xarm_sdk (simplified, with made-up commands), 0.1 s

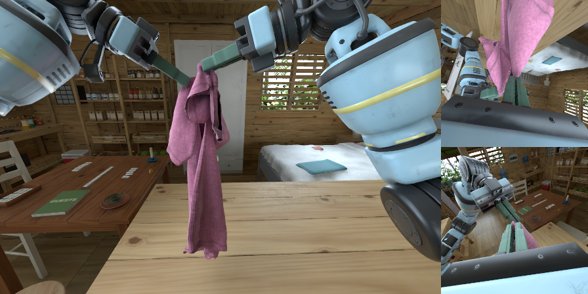R 570 21 1378, 33 89 -31, 94 -34 0, 6. L 590 77 1353, 20 -80 -56, 97 24 0, 2. Base. Head 0 18. Camera 217 0 1327, 95 0 -31, 0 -100 0
right.set_servo_cartesian([570.3, 20.8, 1378.2, 179.6, -71.8, 70.4])
right.set_gripper_position(43)
left.set_servo_cartesian([590.0, 76.9, 1352.7, 179.9, 56.1, 104.0])
left.set_gripper_position(19)
base.move(0.0, 0.0, 0.0)
head.move(0.0, 18.0)

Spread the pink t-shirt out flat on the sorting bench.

right.set_servo_cartesian([570.2, 20.8, 1378.3, 179.6, -72.0, 70.3])
right.set_gripper_position(55)
left.set_servo_cartesian([589.9, 76.9, 1352.8, 179.9, 56.2, 103.9])
left.set_gripper_position(38)
base.move(0.0, -0.2, 0.0)
